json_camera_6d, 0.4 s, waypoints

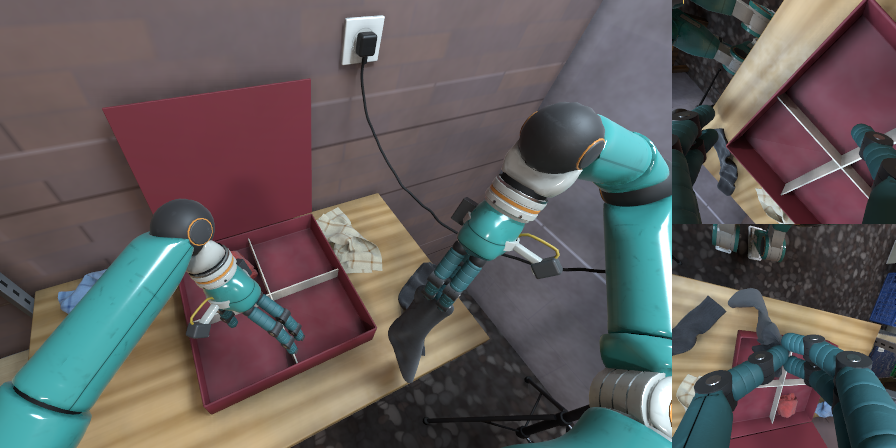R 145 98 451, -36 79 50, -63 19 -76, 0, tips 0 -5 144, 12 6 146, -12 6 146. L -125 178 548, 27 74 62, -88 -8 47, 120, tips 0 70 145, 12 -68 146, -12 -68 146. Base. Camera 1447, 8 -65 -75
{"right": {"position": [0.145, 0.098, 0.451], "rotation": [0.691, 0.583, -0.428, -0.627, 0.188, -0.756], "gripper": 0.000, "thumb": [0.000, -0.005, 0.144], "index": [0.012, 0.006, 0.146], "middle": [-0.012, 0.006, 0.146]}, "left": {"position": [-0.125, 0.178, 0.548], "rotation": [-0.399, 0.670, -0.625, -0.877, -0.081, 0.473], "gripper": 0.120, "thumb": [0.000, 0.070, 0.145], "index": [0.012, -0.068, 0.146], "middle": [-0.012, -0.068, 0.146]}, "base": [0.000, 0.000, 0.000]}

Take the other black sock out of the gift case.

{"right": {"position": [0.164, 0.129, 0.441], "rotation": [0.713, 0.565, -0.415, -0.602, 0.190, -0.775], "gripper": 0.000, "thumb": [0.000, 0.001, 0.141], "index": [0.012, 0.000, 0.143], "middle": [-0.012, 0.000, 0.143]}, "left": {"position": [-0.125, 0.178, 0.549], "rotation": [-0.400, 0.670, -0.626, -0.877, -0.081, 0.473], "gripper": 0.120, "thumb": [0.000, 0.069, 0.145], "index": [0.012, -0.067, 0.147], "middle": [-0.012, -0.067, 0.147]}, "base": [0.000, 0.000, 0.000]}
